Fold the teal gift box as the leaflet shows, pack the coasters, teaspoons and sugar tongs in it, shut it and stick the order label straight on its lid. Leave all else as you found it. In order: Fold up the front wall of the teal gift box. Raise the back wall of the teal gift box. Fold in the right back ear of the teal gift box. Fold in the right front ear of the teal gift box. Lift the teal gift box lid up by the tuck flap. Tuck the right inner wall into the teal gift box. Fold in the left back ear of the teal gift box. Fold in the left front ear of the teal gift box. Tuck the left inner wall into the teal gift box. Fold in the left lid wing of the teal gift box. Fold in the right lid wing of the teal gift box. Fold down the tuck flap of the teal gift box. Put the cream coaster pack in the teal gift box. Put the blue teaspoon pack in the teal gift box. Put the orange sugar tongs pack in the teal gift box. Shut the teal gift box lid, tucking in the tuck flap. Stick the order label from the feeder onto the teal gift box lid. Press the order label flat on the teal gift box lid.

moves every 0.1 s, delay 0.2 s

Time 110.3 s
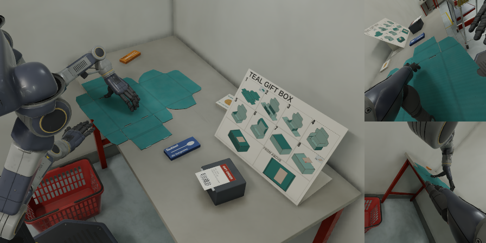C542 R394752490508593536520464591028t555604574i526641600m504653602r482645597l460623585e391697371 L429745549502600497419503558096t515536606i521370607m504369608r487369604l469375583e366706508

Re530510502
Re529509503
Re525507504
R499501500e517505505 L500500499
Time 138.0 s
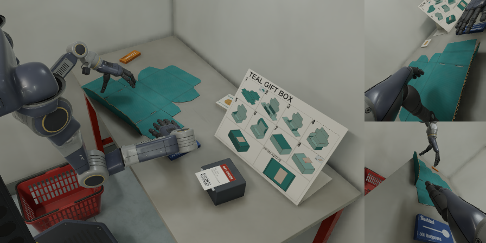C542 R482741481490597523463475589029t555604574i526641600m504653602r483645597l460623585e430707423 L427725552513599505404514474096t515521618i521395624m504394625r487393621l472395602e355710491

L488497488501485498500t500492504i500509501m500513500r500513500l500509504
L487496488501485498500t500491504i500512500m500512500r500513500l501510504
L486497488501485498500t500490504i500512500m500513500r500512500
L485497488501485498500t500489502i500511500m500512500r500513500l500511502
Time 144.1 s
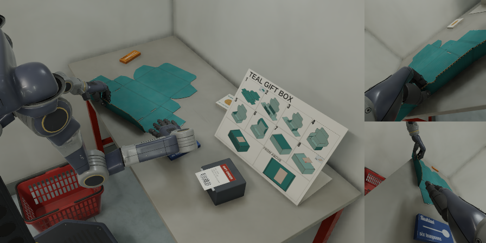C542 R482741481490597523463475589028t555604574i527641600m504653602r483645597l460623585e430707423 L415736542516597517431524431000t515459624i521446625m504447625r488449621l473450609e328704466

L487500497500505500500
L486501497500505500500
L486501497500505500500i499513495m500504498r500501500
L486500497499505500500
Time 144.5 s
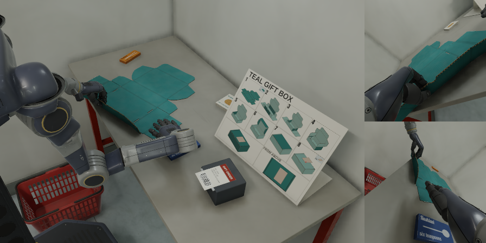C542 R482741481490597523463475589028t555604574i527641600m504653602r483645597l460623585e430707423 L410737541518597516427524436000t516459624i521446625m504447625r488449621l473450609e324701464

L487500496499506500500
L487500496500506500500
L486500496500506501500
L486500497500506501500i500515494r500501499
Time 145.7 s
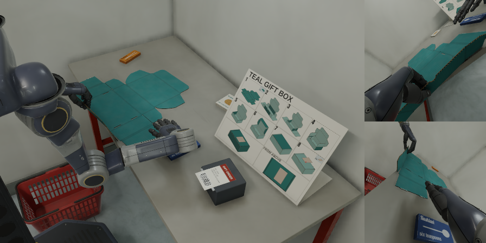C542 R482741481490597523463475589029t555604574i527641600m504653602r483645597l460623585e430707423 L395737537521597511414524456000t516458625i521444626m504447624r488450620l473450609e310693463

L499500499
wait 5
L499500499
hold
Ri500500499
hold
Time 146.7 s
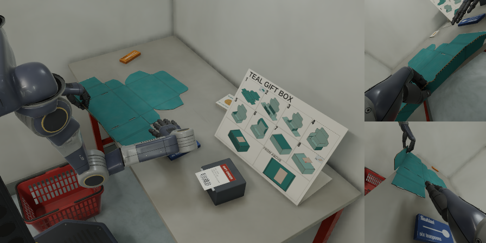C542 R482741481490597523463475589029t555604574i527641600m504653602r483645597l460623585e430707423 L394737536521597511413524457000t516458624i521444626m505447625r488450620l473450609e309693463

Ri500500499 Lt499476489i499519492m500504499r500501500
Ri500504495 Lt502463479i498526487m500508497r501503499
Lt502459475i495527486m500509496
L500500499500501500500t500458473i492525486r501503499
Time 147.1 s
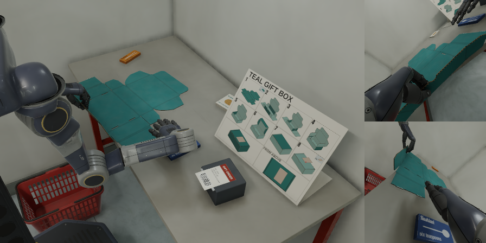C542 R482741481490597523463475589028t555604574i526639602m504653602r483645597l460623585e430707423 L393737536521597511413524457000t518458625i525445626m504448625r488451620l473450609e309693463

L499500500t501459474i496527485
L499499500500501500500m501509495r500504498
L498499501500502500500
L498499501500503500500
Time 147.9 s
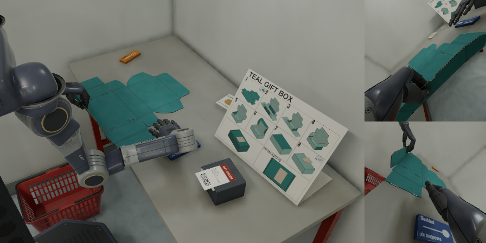C542 R482741481490597523463475589028t555604574i526640601m504653602r483645597l460623585e430707423 L393737537522597509410524462000t517457624i521445626m505448625r487451620l473450609e308693465

L498499501500504500500t501461475i498529484r501504498
L498499502500504500500
L497500502500504500500
L498500501500503500500
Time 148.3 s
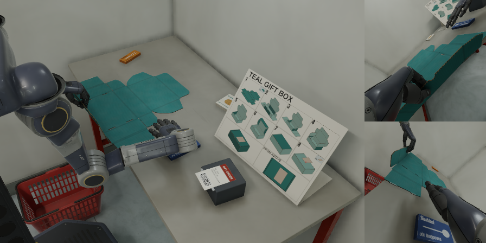C542 R482741481490597523463475589028t555604574i526640601m504653602r483645597l460623585e430707423 L392736538523597508408524468000t517457624i521444626m505448625r488452620l473450609e308694467

L498500501500503500500
L498499500500503500500
L499500500500503501500
hold
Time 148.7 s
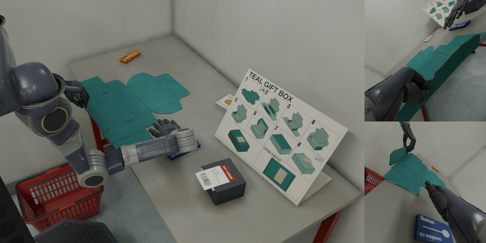C542 R482741481490597523463475589028t555604574i526641601m504653602r483645597l460623585e430707423 L392736538523597507407524472000t517457624i521444626m505448625r488453620l473450609e309695469

hold
Lt499462476m500508496
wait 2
L499500500
L499499501500501500500
L499499501500503500500
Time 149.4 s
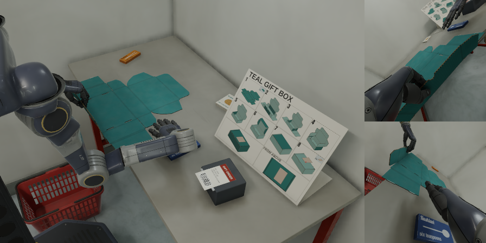C542 R482741481490597523463475589028t555604574i526641601m504653602r483645597l460623585e430707423 L392737539523597506407523473000t517457624i521444626m504448625r488453620l473450609e309695470

L499500502501504500500
L499500503501505499500
L499500503501505499500
L498501501501503498500t498462476i498531483
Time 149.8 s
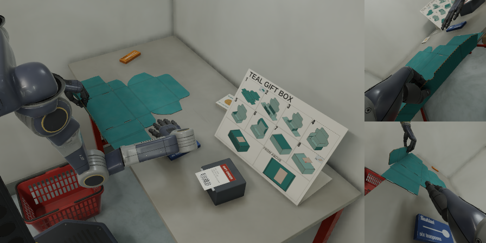C542 R482741481490597523463475589028t555604574i526641601m504653602r483645597l460623585e430707423 L391737540524597506406524478000t517457624i521444626m504448625r488453620l473450609e310696471

L497502500502501497500
L497503498503501497500
L497503498503501496500
L497504498502500496500
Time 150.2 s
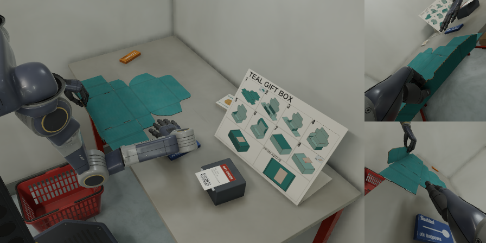C542 R482741481490597523463475589028t555604574i526641601m504653602r483645597l460623585e430707423 L391737540527596507406528481000t517457624i521444626m504448625r488453619l473450609e309695471

L497505498502500496500
L497504498503500496500
L497504498503500496500
L497504498503500496500
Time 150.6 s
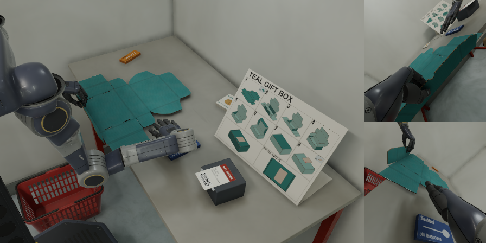C542 R482741481490597523463475589028t555604574i526641601m504653602r483645597l460623585e430707423 L390738540534593512408536482000t517457624i521444626m504448625r488453619l473450609e308694468

L497505498503500496500
L497505498502501496500
L497504498502501495500t497462476r501502500
L497504499503500496500
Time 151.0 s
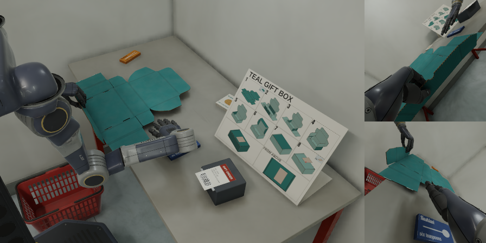C542 R482741481490597523463475589028t555604574i526641600m504653602r483645597l460623585e430707423 L389739539540590515411542484000t517457624i521444626m504448625r488453619l473450609e308693465

L498504499503500497500
L498503499502500498500
L499502498
hold
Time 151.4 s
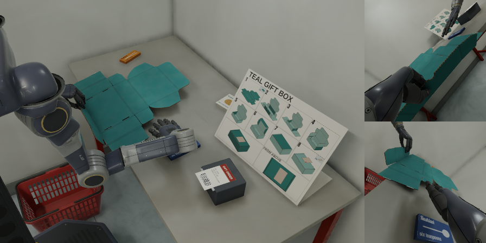C542 R482741481490597523463475589028t555604574i526641600m504653602r483645597l460623585e430707423 L389740539545587518413548485000t516457624i521444626m504448625r489453620l473450609e310693462

L500501499
Lt497463477i498532482m501507496r500503498
hold
hold
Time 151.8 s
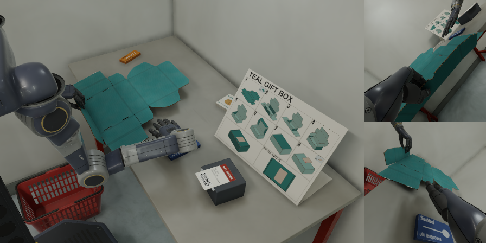C542 R482741481490597523463475589028t555604574i526641600m504653602r483645597l460623585e430707423 L389740539545587519413548485000t516457624i521444626m504448625r489453620l473450609e310693462

R500500501 L499502499500501499500
R501502503 L499502498501501498500
R503505506500499500500 L499502498501500498500
R504507508 L499502498501500498500
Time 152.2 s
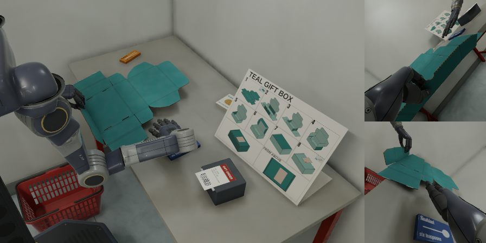C542 R483741482490597523463475589028t555604574i526641600m504653602r483645597l460623585e430707423 L389740539547586519414550486000t516457624i521444626m504448625r488453620l473450609e310693461

R505507509500499499500 L500503498
R505508510499499499500 L500503498501500499500
R505508510
R505508510 L500501499t496463477m500507497
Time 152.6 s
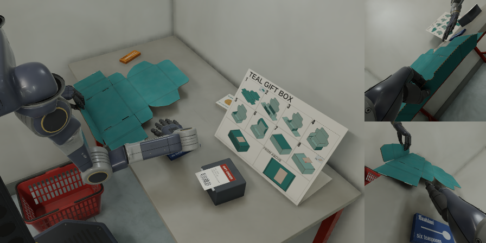C542 R485745486490597522461476589029t555604574i526641600m504653602r483645597l460623585e433705426 L388741539549585520416552486000t516457624i521444626m504448625r488453620l473450609e311693460

R505508510500499499500
R505509510499499499500
R505509511
R505508511499499500500
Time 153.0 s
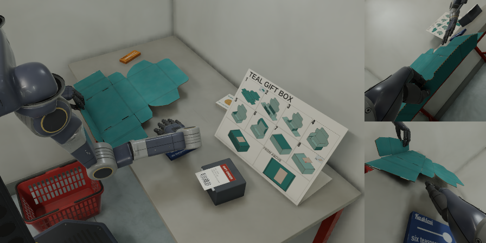C542 R488749491491597521460477589029t555604574i526641600m504653602r483645597l460623585e437704429 L389741539549585521416552486000t516457624i521444626m504448625r488453620l473450609e311693460

R503507511
R501507510
R497506510501500499500
R495505510
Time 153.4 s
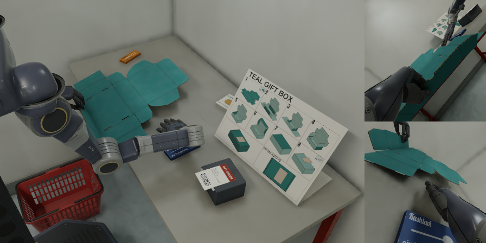C542 R489752496490598520459478589029t555604574i526641600m504653602r483645597l460623585e440702432 L389741539549585521416552486000t516457624i521444626m504448625r488453620l473450609e311693460

R493504510501500500500
R494504510501500501500
R494503510502500501500
R493502510
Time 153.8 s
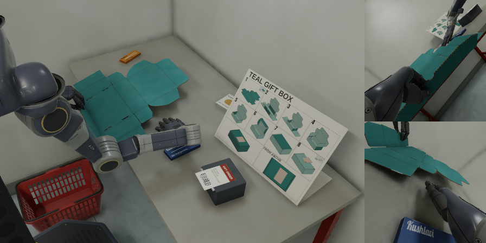C542 R486755500490597521459477588029t555604574i526641600m504653602r483645597l460623585e439701433 L389741539549585521416552486000t516457624i521444626m504448625r488453620l473450609e311693460

R493502511502499501500
R493502511502499501500
R494501511502499501500
R494501511502499501500
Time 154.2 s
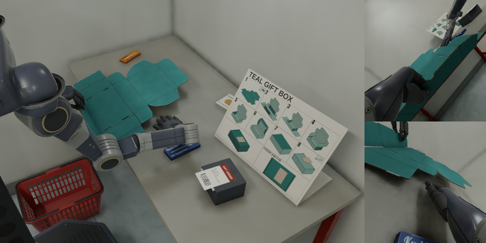C542 R484756506488597523459474587029t555604574i526641600m504653602r483645597l460623585e439701435 L389741539549585521416552486000t516457624i521444626m504448625r488453620l473450609e311693460

R494500511502499500500i500500499
R493501510502500500500
R492501510502500501500i500500499
R492501511502499501500i501504495
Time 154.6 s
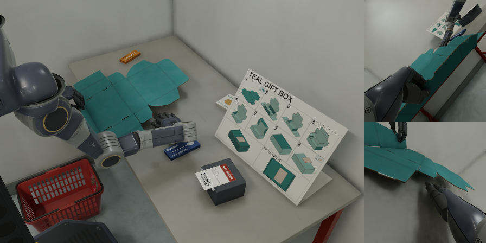C542 R481756511487596526458471586028t555604574i526639602m504653602r483645597l460623585e439700436 L389741539549585521416552486000t516457624i521444626m504448625r488453620l473450609e311693460

R493501512
R493501511501499500500
R493500510501499500500
R494500510501499500500
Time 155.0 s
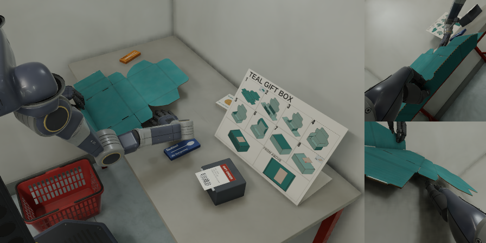C542 R477757517486595528457469585028t555604574i527640601m504653602r483645597l460623585e439699438 L389741539549585521416552486000t516457624i521444626m504448625r488453620l473450609e311693460

R494500510501499501500i500503496
R493499511501499500500
R493499511500498500500
R492499511500498500500
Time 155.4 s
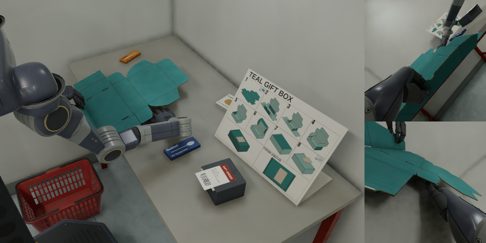C542 R474757521485595528456468584028t555604574i526640601m504653602r483645597l460623585e440698440 L389741539549585521416552486000t516457624i521444626m504448625r488453620l473450609e311693460

R493499510
R493499509500499500500
R494499508500498500500
R494499508501498500500
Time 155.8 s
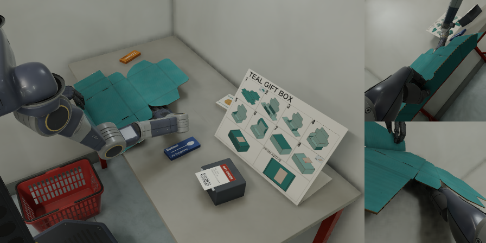C542 R472757526484595528454468583028t555604574i526641601m504653602r483645597l460623585e440696443 L388741539549585521416552486000t516457624i521444626m504448625r488453620l473450609e311693460

R494500508501498500500
R495499508
R496499505
R497499503
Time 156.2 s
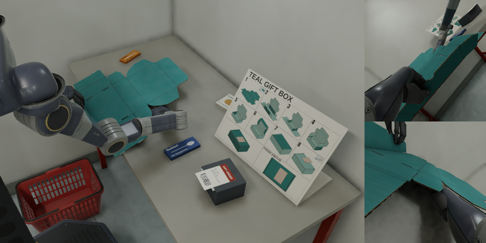C542 R469757530483595528452468582028t555604574i526641601m504653602r483645597l460623585e442694445 L388741539549585521416552486000t516457624i521444626m504448625r488453620l473450609e311693460

hold
hold
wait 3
R501499498500499500500
hold
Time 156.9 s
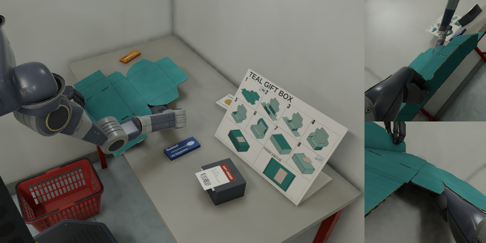C542 R469757530483595528452468582028t555604574i526641601m504653602r483645597l460623585e441694446 L388741539549585520416552486000t516457624i521444626m504448625r488453620l473450609e311693460

hold
R499500499
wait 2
L501500499500501501500
L501499500499501502500
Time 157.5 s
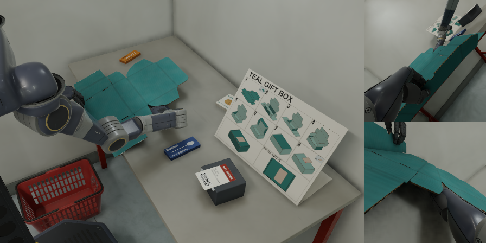C542 R469757530483595528451468581028t555604574i526641601m504653602r483645597l460623585e442693446 L388741539549585520416552486000t516457624i521444626m504448625r488453620l473450609e311693460

L502498500498500503500
L502498500498500503500
L501498499499500503500e494498506
L500498499500500502500
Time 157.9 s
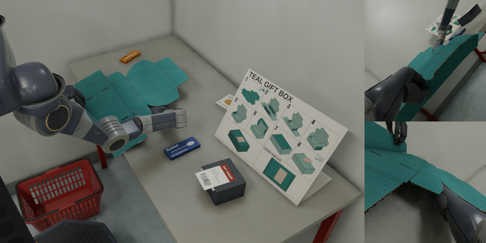C542 R469757530483595528451468581028t555604574i526641601m504653602r483645597l460623585e442693446 L389740539546587518414549485000t516457624i521444626m504448625r488453620l473450609e310693462

L500498499500500501500
hold
hold
L500500499
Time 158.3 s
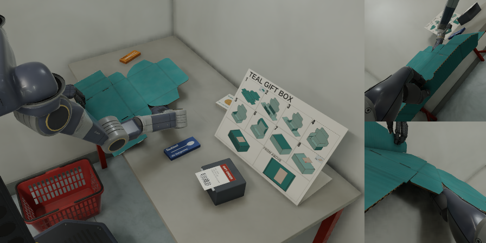C542 R469757530483595528451468581028t555604574i526641600m504653602r483645597l460623585e442693446 L389740539544588518413547485000t516457624i521444626m504448625r488453620l473450609e309692463

Lt498471486i498525488m501504498r500502499
Lt498490496i500509497m500502499r500501500
Lt500501500i500499500m500499500r500499500l500499500
Lt499502500i499498500m500498500r500498500l500498500
Lt499502500i499497500m500496500r500496500l500496500
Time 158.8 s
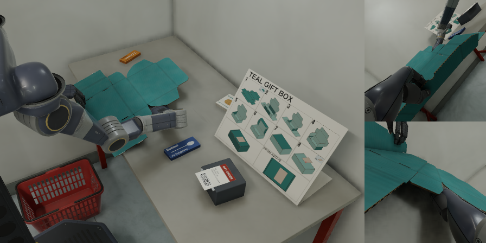C542 R469757530483595528451468581028t555604574i526641600m504653602r483645597l460623585e442693446 L389740539544588518413547485000t517459624i521444626m504448625r488453620l473450609e309692463

Lt499503499i499496500m500495500r500495500l500495500
Lt499513499i500489499m500488500r500485501l499489500
Lt499515500i500489499m500487500r500487501l499486501
Li501492499r500490501
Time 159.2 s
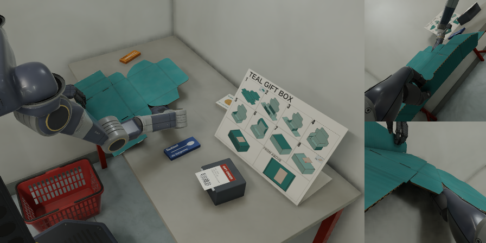C542 R469757530483595528451468581028t555604574i526641600m504653602r483645597l460623585e442693446 L389740539544588518413547485005t516462624i520440626m504443625r488448620l473445608e309692463

Lr500491501l500490500
Lm500498500
Li500501500
hold
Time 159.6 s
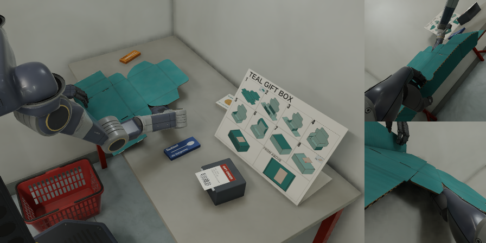C542 R469757530483595528451468581028t555604574i526641600m504653602r483645597l460623585e442693446 L389740539544588518413547485030t515476624i521430625m504432625r488433621l472430609e309693463

hold
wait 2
L499498499t500508500i500491500m500491500r500491500l501492500
L498495499t500517500i500482500m500483500r500486500l500483500
L496491498t500524500i500476500m500479501r500479500l500478498
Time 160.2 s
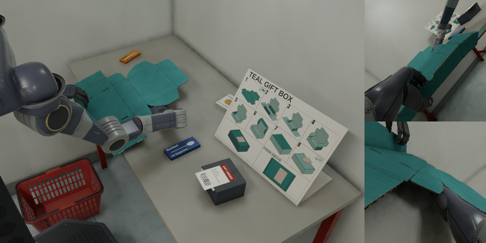C542 R469757530483595528451468581029t555604574i526641600m504653602r483645597l460623585e442693446 L389740539544588518413547485033t515478624i521429625m504429625r488429622l472426609e309692463

L495487497t500525500i500474500m500475501r500477500l500479494
L494485497t500526496i500475496m500473497r500472497l500480490
L494483497t500522493i500476490m500475492r500474493l500480487
L494483497500501501500t501523488i500476484m500475486r500474486l497476480
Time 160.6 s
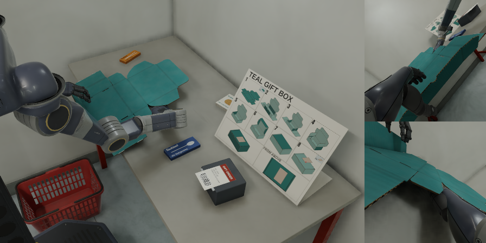C542 R469757530483595528451468581029t555604574i526641600m504653602r483645597l460623585e442693446 L387735539544588518413547485096t515508624i521396625m504399626r488400622l473401605e307691461

L496484498t499520486i500480485
L501486503501504502500t499514489m500488491
L505489510503507504500t500507493i500495495m500493494r500493494l498495494
L510492516504510506500l499496496e501513535
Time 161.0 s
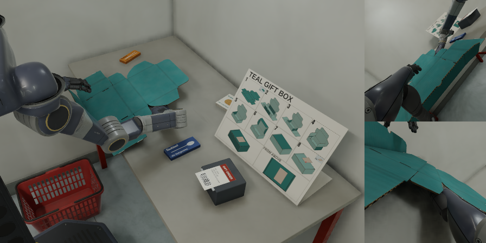C542 R469757530483595528451468581029t555604574i526641600m504653602r483645597l460623585e442693446 L386728539543589517412545488096t515534609i521372609m504374612r488374608l471379589e305690462

L514494519505511508500l499496496
L516494521506512508500t500501499
L516494521506512508500
L516495519505512508500
